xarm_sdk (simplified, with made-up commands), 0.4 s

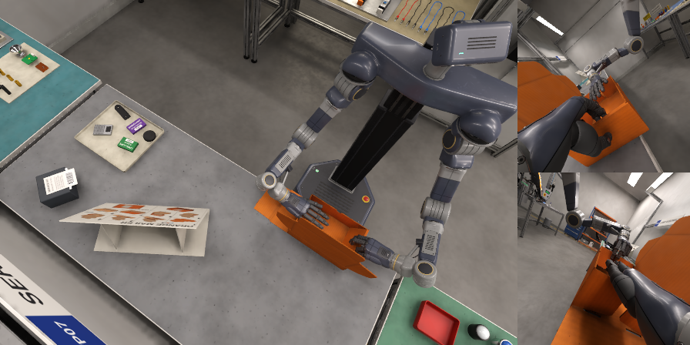R 464 -103 13, -12 46 -88, 8 89 45, 28, tips 50 106 74, 26 144 96, 4 154 102, -17 145 97, -40 124 84. L 486 129 60, -1 -40 -92, 2 92 -40, 23, tips 16 -37 123, 24 -76 125, 6 -76 125, -10 -40 63, -22 -40 57. Base. Camera 925 -118 1183, -39 -19 -90, -55 84 5
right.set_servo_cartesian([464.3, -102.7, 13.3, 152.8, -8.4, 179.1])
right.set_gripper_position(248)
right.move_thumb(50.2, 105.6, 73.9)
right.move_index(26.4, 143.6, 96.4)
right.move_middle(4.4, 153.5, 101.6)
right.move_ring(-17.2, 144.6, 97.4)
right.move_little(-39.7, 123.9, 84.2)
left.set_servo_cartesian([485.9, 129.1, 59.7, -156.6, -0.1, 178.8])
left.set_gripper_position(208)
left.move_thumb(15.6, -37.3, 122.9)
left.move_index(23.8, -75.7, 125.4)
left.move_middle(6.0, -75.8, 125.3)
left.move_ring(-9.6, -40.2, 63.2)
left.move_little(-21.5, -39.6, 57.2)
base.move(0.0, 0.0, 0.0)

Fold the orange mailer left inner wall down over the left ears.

right.set_servo_cartesian([462.9, -102.0, 5.8, 152.6, -9.7, 179.1])
right.set_gripper_position(257)
right.move_thumb(51.2, 104.9, 74.5)
right.move_index(26.8, 143.4, 96.9)
right.move_middle(4.3, 153.2, 101.5)
right.move_ring(-17.2, 144.7, 97.3)
right.move_little(-39.5, 122.0, 84.8)
left.set_servo_cartesian([487.4, 131.6, 59.2, -150.9, 0.1, 178.8])
left.set_gripper_position(45)
left.move_thumb(16.6, -44.5, 120.4)
left.move_index(22.9, -68.3, 124.5)
left.move_middle(6.0, -68.7, 123.4)
left.move_ring(-10.5, -40.8, 61.5)
left.move_little(-20.5, -39.6, 56.2)
base.move(0.1, 0.0, 0.0)
